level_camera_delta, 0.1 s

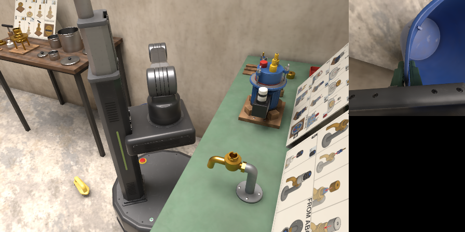R -131 1179 1521, -22 97 -3, -97 -22 -12, 10. Base. Camera 1459, -4 61 79, 100 6 0

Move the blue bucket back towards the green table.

R529480485500500501490 B500500500
